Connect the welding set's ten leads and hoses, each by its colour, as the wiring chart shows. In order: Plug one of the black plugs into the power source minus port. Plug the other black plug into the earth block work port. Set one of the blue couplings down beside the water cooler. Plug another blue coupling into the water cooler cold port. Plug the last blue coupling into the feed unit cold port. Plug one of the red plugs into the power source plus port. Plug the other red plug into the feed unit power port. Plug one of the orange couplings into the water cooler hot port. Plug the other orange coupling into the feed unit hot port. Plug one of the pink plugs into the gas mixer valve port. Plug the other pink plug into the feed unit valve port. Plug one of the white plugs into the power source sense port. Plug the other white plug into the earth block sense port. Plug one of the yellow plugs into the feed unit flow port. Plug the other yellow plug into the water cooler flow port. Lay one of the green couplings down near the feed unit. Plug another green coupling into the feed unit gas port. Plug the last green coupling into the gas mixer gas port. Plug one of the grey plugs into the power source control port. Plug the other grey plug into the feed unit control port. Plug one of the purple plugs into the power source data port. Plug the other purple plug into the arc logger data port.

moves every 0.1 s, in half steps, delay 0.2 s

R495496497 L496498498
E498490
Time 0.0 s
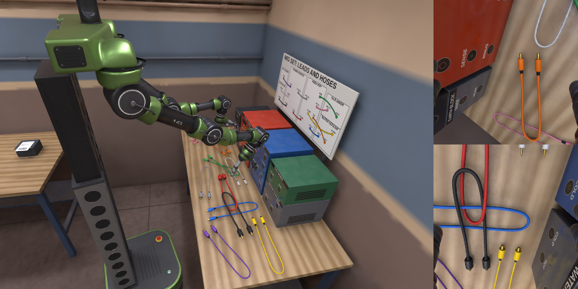C534 R548712500500600500590500543126t500425646i512574647m488574647e494626464 L528704592543588521421548462126t500575645i512426647m488426647e439641549

E492465
E485436
E480416
E480416
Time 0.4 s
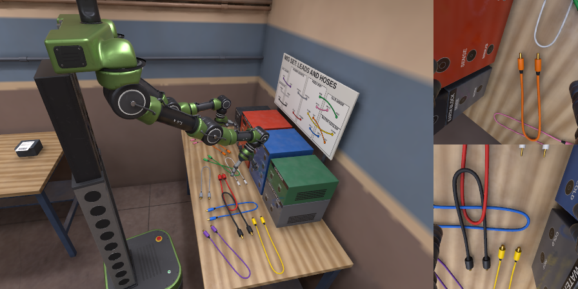C534 R547712500500600500590500543126t500425646i512574647m488574647e495626464 L528704592543588521421548462126t500575645i512426647m488426647e439641549

E485439
hold
hold
hold
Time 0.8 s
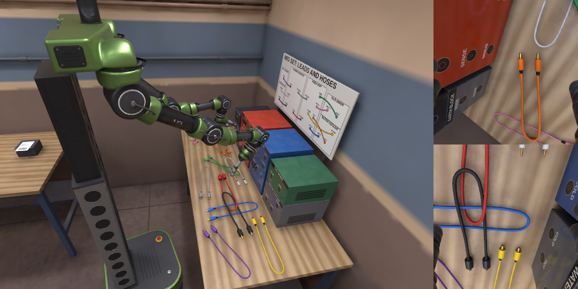C534 R547712500500600500590500543126t500425646i512574647m488574647e495626464 L528704592543588521421548462126t500575645i512426647m488426647e439641549

hold
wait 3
E495512
E484537
E472565
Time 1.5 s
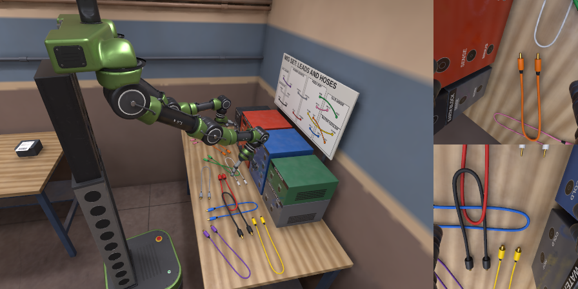C534 R547712500500600500590500543126t500425646i512574647m488574647e495626464 L528704592543588521421548462126t500575645i512426647m488426647e439641549

E467578
E471568
hold
hold
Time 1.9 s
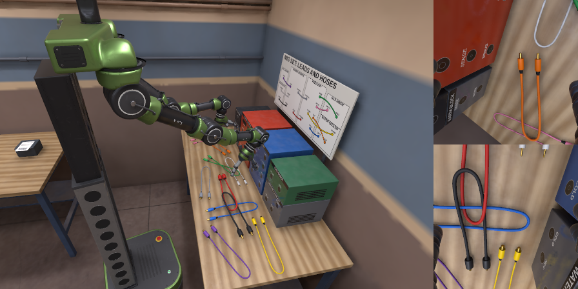C534 R547712500500600500590500543126t500425646i512574647m488574647e495626464 L528704592543588521421548462126t500575645i512426647m488426647e439641549

hold
hold
hold
hold
hold
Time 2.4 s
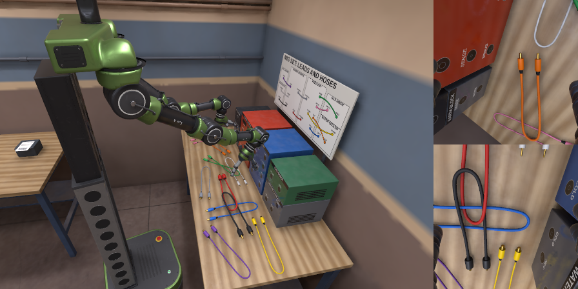C534 R547712500500600500590500543126t500425646i512574647m488574647e495626464 L528704592543588521421548462126t500575645i512426647m488426647e439641549

R495500493 L495496497504502501500t500499500i500501500m500501500
R496506487498500498500t500502500i500499500m500499500 L488496498508504502500t500497500i500503500m500503500
R497514477497502495500t500505502i500497501m500497501 L476496495511508504500t500495502i500504502m500504502
R498522469495502493500t500503500i500497500m500497500 L467494493513514507500t500497500i500503500m500503500
R498532461494502491500t500504501i500497501m500497501 L457492491514520509500t500496501i500503501m500503501
R499536457494502491500t500512503i500491503m500491503 L451490492514526509500t500488503i500509502m500509502
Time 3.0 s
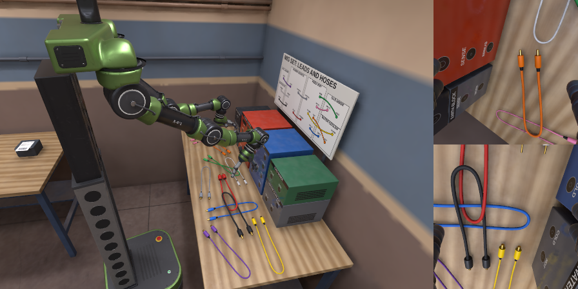C534 R548714498501600498590499543126t500429647i512571647m488571647e493628462 L525703591542588523418548468125t500571647i512429648m488429648e437644547

R497540453492502490500t500503499i500497499m500497499 L447490491516528511500t500497499i500503499m500503499
R498540451492502488500 L445492491516530511500
R496538448492504488500t500498497i500501498m500501498 L443492490516532511500t500502497i500500498m500500498
R495536446494504491500t500502499i500498499m500498499 L442492492516532509500t500498499i500502499m500502499
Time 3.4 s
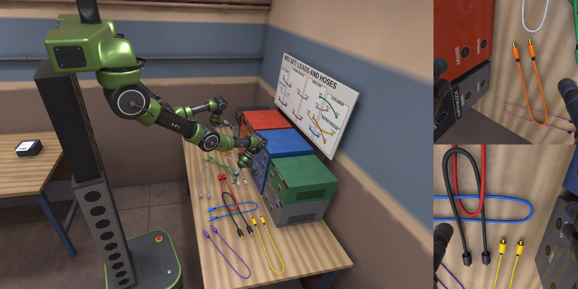C534 R548720491507600494591496542114t500434647i512566648m488566648e491633459 L517702590541588524412545484113t500565647i512435648m488435648e431649544

R493532444494504491500t500504500i500496500m500496500 L442492492516532509500t500496500i500504500m500504500
R491530441494504491500t500505500i500492500m500492500 L444492493518532510500t500495500i500505500m500505500
R490528441496504491500t500505500i500496500m500496500 L444492493518532510500t500495500i500505500m500505500
R488526438495504493500t500504500i500496500m500496500 L443492490516534509500t500495500i500508500m500508500
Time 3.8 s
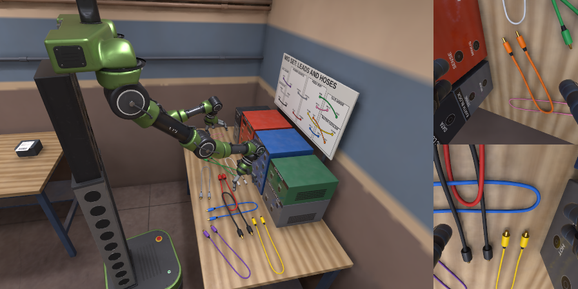C534 R548726482512599491591493540108t500437646i512562647m488562647e486640454 L509701589541588525409541504108t500563646i512438647m488438647e423654540

R488522438497504493500t500504500i500496500m500496500 L443492490516534509500t500495500i500505500m500505500
R486520438497504495500t500504500i500492500m500492500 L443492490516534509500t500495500i500505500m500505500
R486518438497504495500t500504500i500496500m500496500 L442492492517534507500t500495500i500505500m500505500
R486518440497504495500t500508500i500493500m500493500 L440492492515536507500t500495500i500505500m500505500
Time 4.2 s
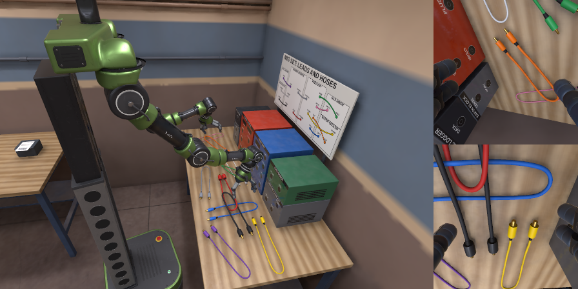C534 R547730472515598488592490538098t500442646i512557647m488557647e481646448 L500700588541588525410535525096t500557646i512444647m488444647e414659535

R486518440497504493500t500504500 L440492492515536507500t500495500i500505500m500505500
R484518438497504493500t500508500i500492500m500492500 L442492492516538509500t500495500i500505500m500505500
R484520438497504493500t500504500i500495500m500495500 L442492494516538509500t500495500i500505500m500505500
R484520436497504495500t500508500i500495500m500495500 L444492495516538509500t500495500i500505500m500505500
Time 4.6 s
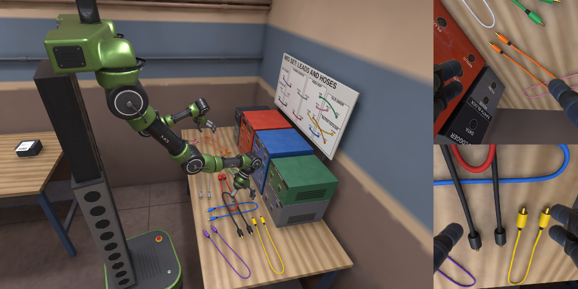C534 R545733463518598487592488536085t500448646i512550647m488550647e475651443 L491699587542587524416528546084t500551646i512450647m488450647e404662531

R484520438497504495500t500505500i500495500m500495500 L442492492517538507500t500495500i500505500m500505500
R486520438495504495500t500508500i500495500m500495500 L442492492517538507500t500492500i500505500m500505500
R484520438497504495500t500505500i500495500m500495500 L442492492517538507500t500495500i500505500m500505500
R486518436497506493500t500505500i500492500m500492500 L442492492517538507500t500495500i500509500m500509500
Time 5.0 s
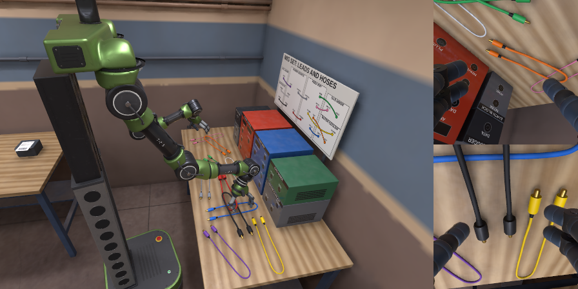C534 R543737453520597485593486534071t500456646i512544647m488544647e470655438 L482698586543587523426519565073t500545646i512456647m488456647e394665527

R486518438497506493500t500505500i500495500m500495500 L442492492517538507500t500495500i500505500m500505500
R486516440t500505500i500495500m500495500 L442492492517538507500t500495500i500505500m500505500
R487516442497504495500t500505500i500495500m500495500 L446494493517536507500t500495500i500505500m500505500
R488514449497504495500t500505500i500495500m500495500 L452494494515534507500t500495500i500505500m500505500
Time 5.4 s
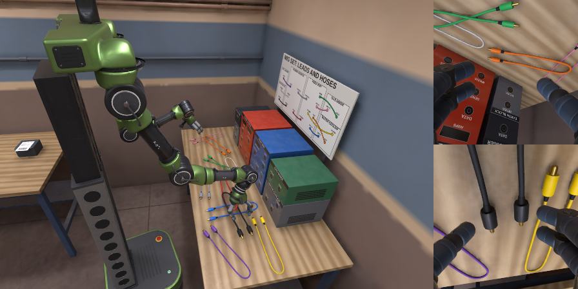C534 R541740443522596483593484532059t500462646i512538647m488538647e466658433 L473696584544587521442510581060t500539646i512462647m488462647e383666522

R492510460t500505500i500495500m500495500 L464494495513526509500t500495500i500505500m500505500
R493506472t500503499i500498499m500498499 L474494497509518508500i500502500m500502500
R495504485t500510498i500492499m500492499 Lt500489498i500508499m500508499
R497502493498500500500t500503500i500498500m500498500 Lt500497500i500503500m500503500
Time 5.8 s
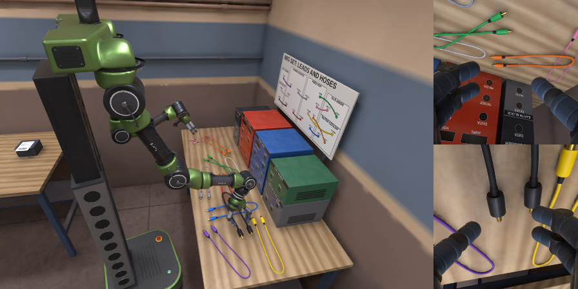C534 R539742436524595481594483530049t500467646i512533647m488533647e463659431 L467696584543588520455502589050t500534646i512467647m488467647e375665518

Rt500507499i500494500m500494500 Lt500491498i500507499m500507499
Rt500496501i500502501m500502501 Lt500504501i500498501m500498501
Li500498500m500498500
hold
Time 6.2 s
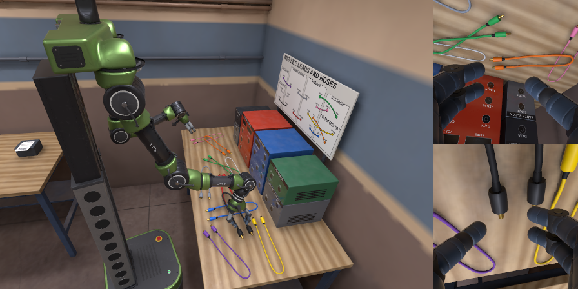C534 R539742435524595481594483531039t500473645i512528646m488528646e463659431 L466696584543588520457500590037t500526644i512472646m488472646e375665518

Ri500501500m500501500
R498498500
R496496499
L496500499
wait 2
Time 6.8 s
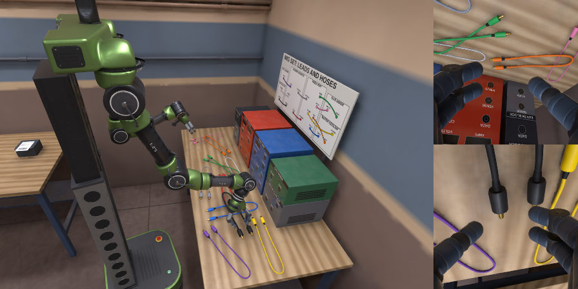C534 R539742435524595481594483531045t500468646i512531647m488531647e463659431 L466696584543588520456500590046t500532646i512469646m488469646e375665518

hold
L498498500
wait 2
R498502500
R500508498t500501500i500499500m500499500
R500520498502500502500
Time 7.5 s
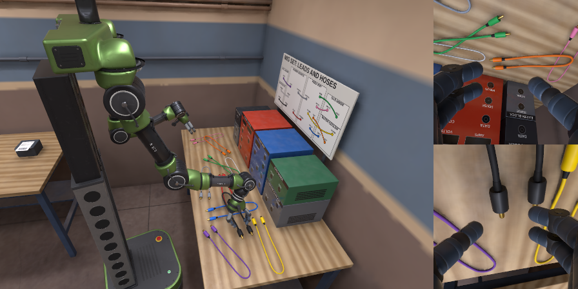C534 R539742435524595481594483531045t500468646i512531647m488531647e462659431 L466696584543588520456500590046t500532646i512469646m488469646e375665518

R501530496501500504500
R501540496501500506500t500504499i500496499m500496499
R501546494501500506500t500503500i500497500m500497500
R503546495t500504499i500496499m500496499
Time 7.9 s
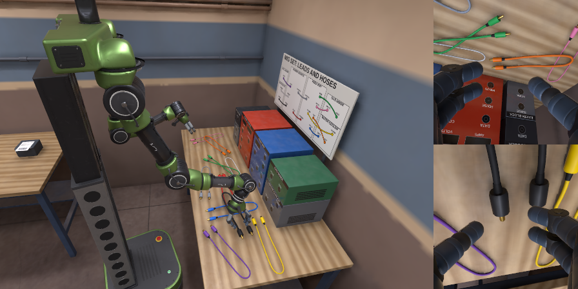C534 R539746435523596481594484531044t500469646i512530647m488530647e466658431 L466695584543588520456500590046t500532646i512469646m488469646e375665518

R503544495503500505500t500501500i500499500m500499500
R501534496
R501522496502500502500
R498512498
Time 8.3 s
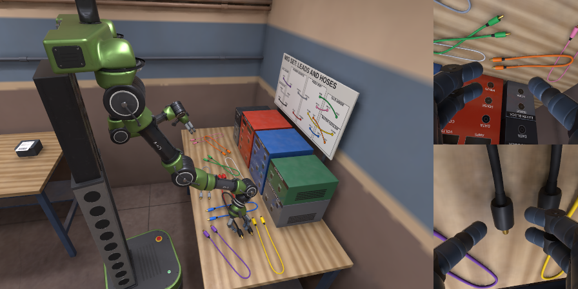C534 R540753434520596482594487530037t500472645i512527646m488527646e473654432 L466696584543588520456500590046t500532646i512469646m488469646e375665518

hold
hold
hold
hold
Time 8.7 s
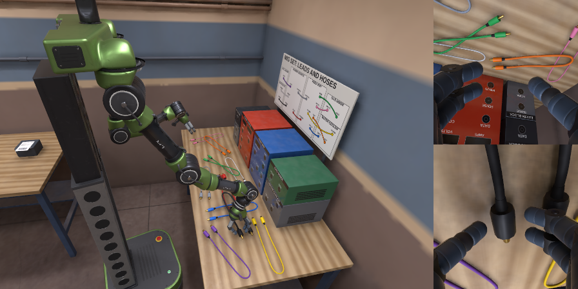C534 R540756433519597482594487530038t500472645i512527646m488527646e475653432 L466696584543588520456500590046t500532646i512469646m488469646e374665518

hold
R498500500
R498502500
R498504500
hold
R498502500
R498502500
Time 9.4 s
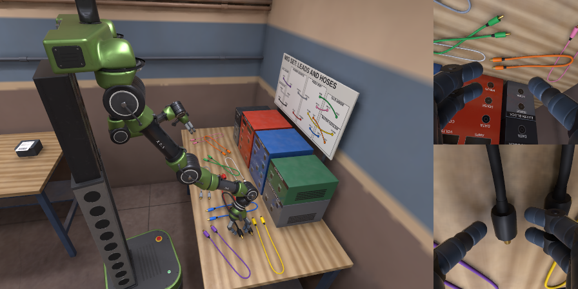C534 R540756433519597482594487530038t500472645i512527646m488527646e476653433 L466696584543588520456500590046t500532646i512469646m488469646e374665518

R498504500
hold
R498502500
R498502500
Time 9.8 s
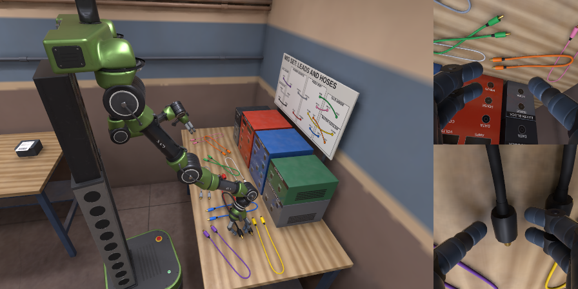C534 R540757433519597482594487530038t500472645i512527646m488527646e477652433 L466696584543588520456500590046t500532646i512469646m488469646e374665518

R498504500
hold
R498502502
R498502502
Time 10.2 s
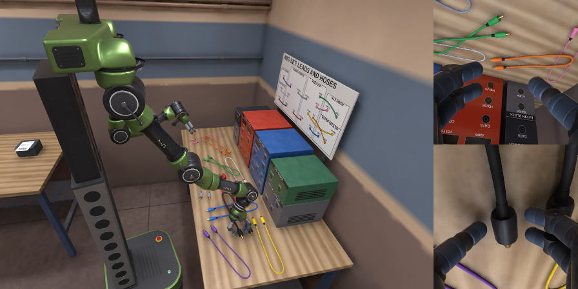C534 R540758433519597482594487530038t500472645i512527646m488527646e478652433 L466696584543588520456500590046t500532646i512469646m488469646e374665518

R498502502
R498502500
R498502500
R498498500
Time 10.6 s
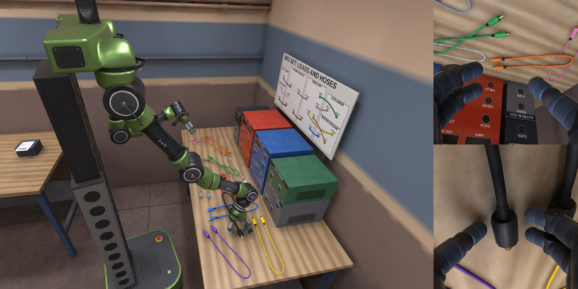C534 R540758434519597482594487530038t500472645i512527646m488527646e478651433 L466696584543588520456500590046t500532646i512469646m488469646e374665518

Rt500499501
hold
hold
hold
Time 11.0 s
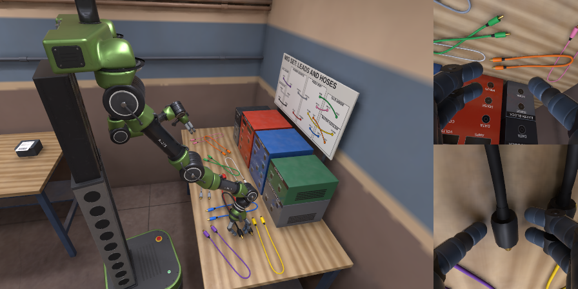C534 R540758434519597482594487530038t500472645i512527646m488527646e478651433 L466696584543588520456500590046t500532646i512469646m488469646e375665518

hold
R498500500501500504500t500502500i500499500m500499500
R498500500501500506500t500505500i500495500m500495500
R498500500501500506500t500505500
Rt500505500
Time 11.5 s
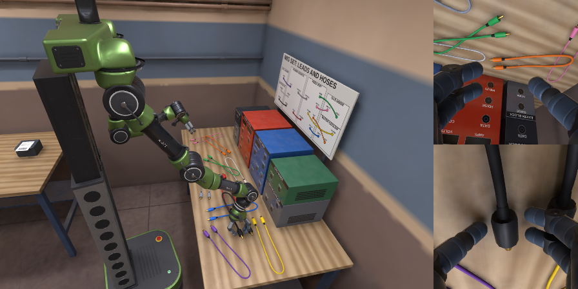C534 R540758434517597482595489530035t500474646i512526646m488526646e480650434 L466695584543588520456500590046t500532646i512469646m488469646e374665518

Rt500505500i500495500m500495500
Rt500505500
Rt500505500i500496500m500496500
Rt500501500i500495500m500500501
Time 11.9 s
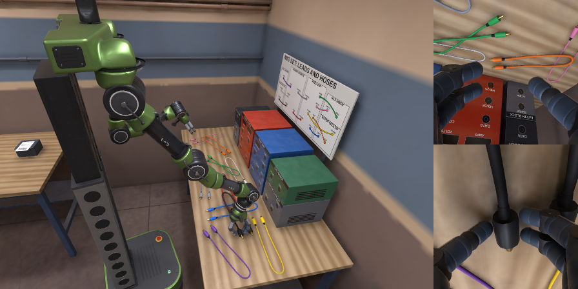C534 R540759434515597482595490530024t500479646i512520646m488521646e482649434 L466696584543588520456500590046t500532646i512469646m488469646e374665518

Rt500505498i500496499m500496499
Rt500515494i500489496m500488496
Rt500525488i500482493m500480492
Rt500526486i500480491m500479491
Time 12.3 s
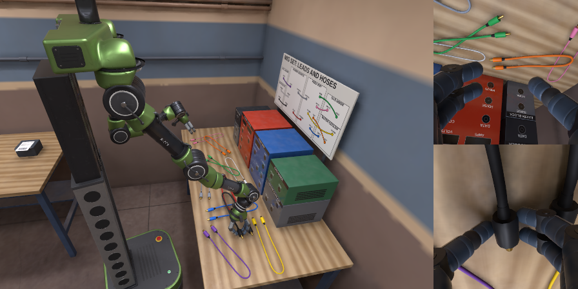C534 R540759434516597482595490530021t500481645i512519647m488520647e482649434 L466696584543588520456500590046t500532646i512469646m488469646e374665518

Rt500526487i500479491m500478491
Rt500525488
hold
hold
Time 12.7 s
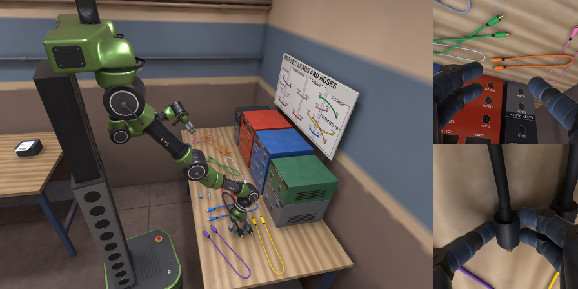C534 R540759434516597482595490530019t500483644i512519646m488519646e482649434 L466695584543588520456500590046t500532646i512469646m488469646e374665518

R498490502500498498500
R497480504
R495460505501494494500
R492442509502490492500
R486430518502482492500
R484426529501476494500
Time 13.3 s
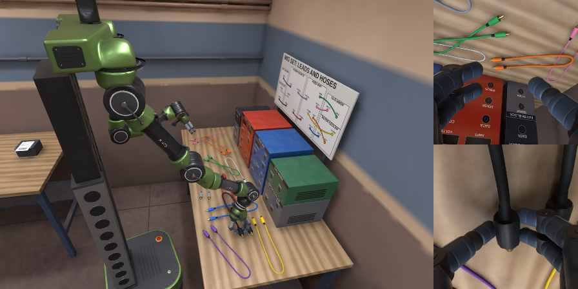C534 R540755434518597483594489532019t500483644i512519646m488519646e474654432 L466696584542588520456500590046t500532646i512469646m488469646e374665518

R482434537499470496500
R483446542498466498500
R485458542498464500500
R485466544500462502500t500524489i500478491
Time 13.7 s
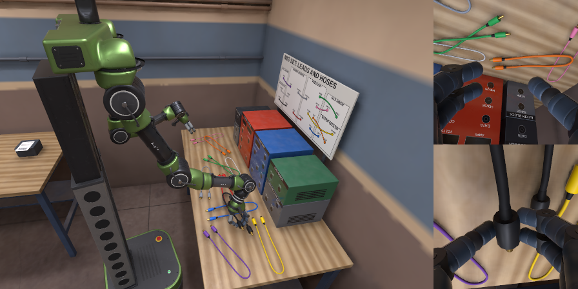C534 R538744439523596486588485544019t500483644i512519646m488519646e462659432 L466695584543588520456500590046t500532646i512469646m488469646e375665518

R485468544500462502500
R485468544500462502500
R485468544498462502500
R485470542498464502500
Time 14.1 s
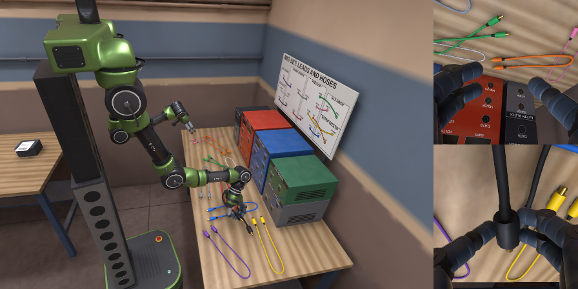C534 R536739446525596491577486562019t500483644i512519646m488519646e457661433 L466696584543588520456500590046t500532646i512469646m488469646e375665518

R485470544498462502500
R485470544498462502500
R485470542498462502500
R485470542498464502500
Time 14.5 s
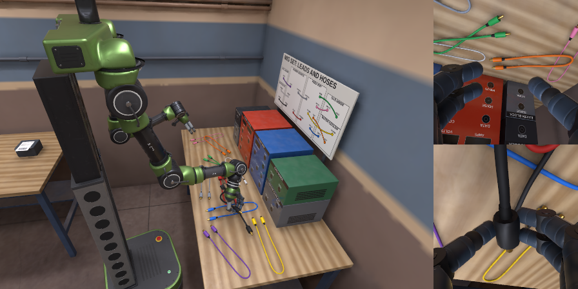C534 R534734453525597494563488577019t500483644i512519646m488519646e454662434 L466696584543588520456500590046t500532646i512469646m488469646e375665518

R485468542498464502500
R485468544498462502500
R485468544500462502500
R485468544500462502500
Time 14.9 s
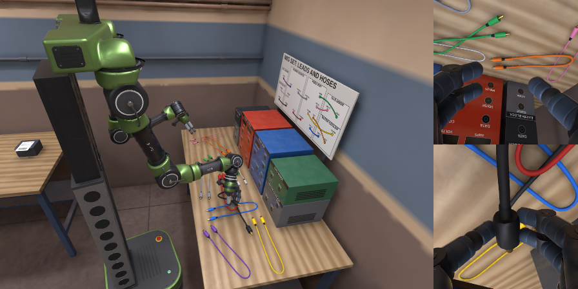C534 R532729460525597498546490588019t500483644i512519646m488519646e451662435 L466696584543588520456500590046t500532646i512469646m488469646e375665518

R485470544498462502500
R485470544498462502500
R485470544498462502500
R485470542498464502500
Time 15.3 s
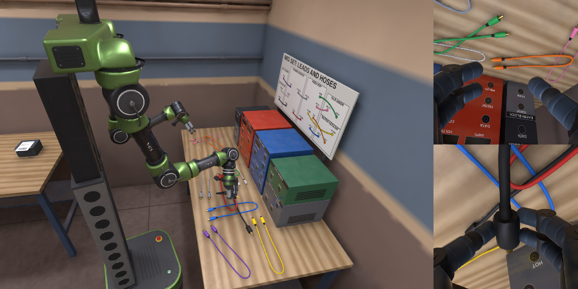C534 R530725467524597502527491596019t500483644i512519646m488519646e449663435 L466696584543588520456500590046t500532646i512469646m488469646e375665518

R486472540498466500500t500523490i500478490m500478491
R487474536498470500500
R491480527500476500500
R492484519500482502500
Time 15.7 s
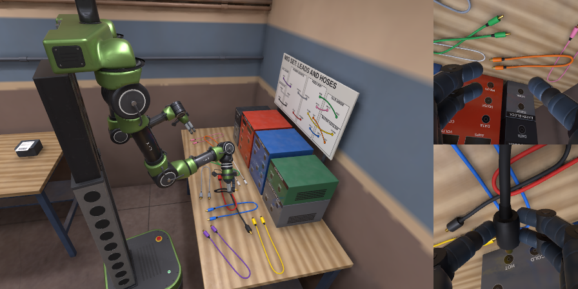C534 R528720474523597505508493599019t500483644i512519646m488519646e448663436 L466696584543588520456500590046t500532646i512469646m488469646e375665518

hold
hold
hold
hold
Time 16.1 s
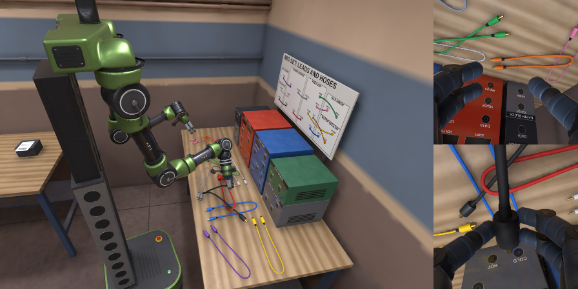C534 R527718478522597507498493600019t500483644i512518646m488519646e447663437 L466696584543588520456500590046t500532646i512469646m488469646e375665518

hold
hold
hold
R498492502501500494500
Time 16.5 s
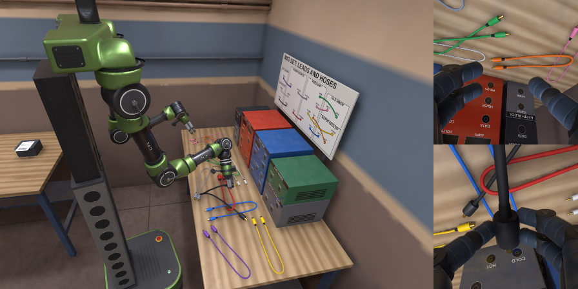C534 R527718478522597507498493600019t500483644i512518646m488519646e447663437 L466696584543588520456500590046t500532646i512469646m488469646e375665518

R498482502500500490500
R499466506499500484500
R502450509498500479500
R504436513498498477500
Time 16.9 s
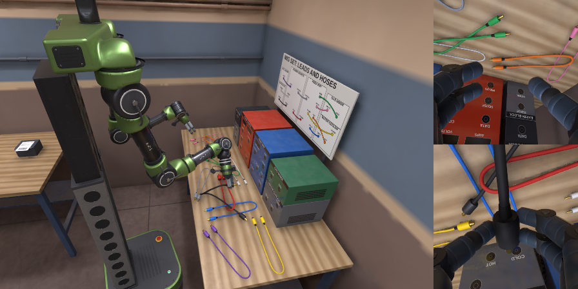C534 R527717478526596507498493600019t500483644i512518646m488519646e446663436 L466696584543588520456500590046t500532646i512469646m488469646e375665518

R505424517499498475500
R506418520499498473500
R506414520499498473500
R508414522497498473500
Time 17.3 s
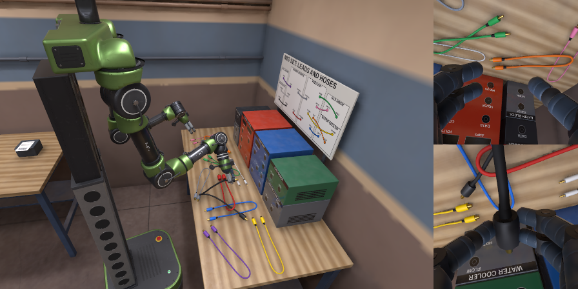C534 R528706480538592507496494600019t500483644i512518646m488519646e444664436 L466696584543588520456500590046t500532646i512469646m488469646e375665518

R508414522497498473500
R509414524499498473500
R509414524499498473500
R511416527499498473500
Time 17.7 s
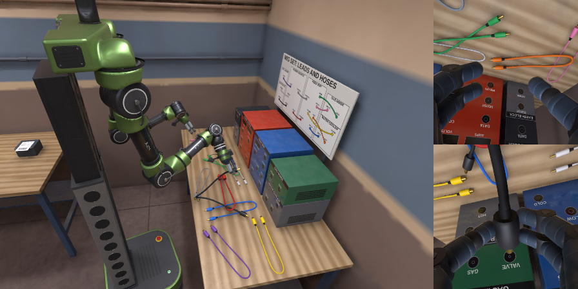C534 R530693484551586506494496600019t500483644i512518646m488519646e443663437 L466696584543588520456500590046t500532646i512469646m488469646e375665518

R511416527499498473500
R513418527501498474500
R513416525501498474500
R513416525501498476500
